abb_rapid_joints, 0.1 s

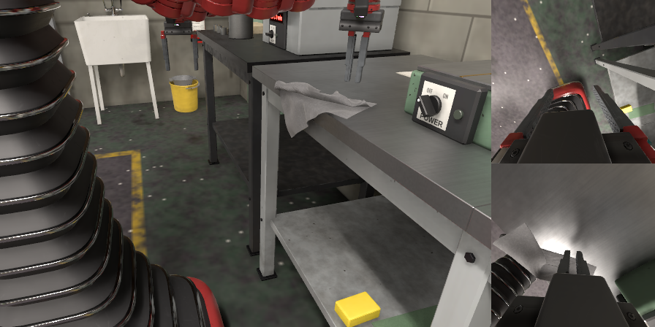R joints -44 12 32 21 61 -40 -11, 575 -9 907, 3 7 -100, 75 -66 -3, 11. L joints 66 5 -33 33 -83 -40 -36, 249 469 858, 0 0 -100, 97 -26 0, 80. Torso joints 725. Camera 123 -698 1087, 25 86 -45, 96 -28 -1
T_ROB_R: MoveAbsJ [-44.4,12.3,31.7,20.5,61.3,-39.8,-11.4], vmax, fine, tool0;
T_ROB_R: g_MoveTo 11.4;
T_ROB_L: MoveAbsJ [65.9,5.2,-32.6,33.4,-82.9,-39.5,-36.2], vmax, fine, tool0;
T_ROB_L: g_MoveTo 80.0;
Set_torso [725.0];

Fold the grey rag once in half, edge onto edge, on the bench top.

T_ROB_R: MoveAbsJ [-42.0,12.3,30.7,21.1,62.2,-39.7,-23.2], vmax, fine, tool0;
T_ROB_R: g_MoveTo 8.4;
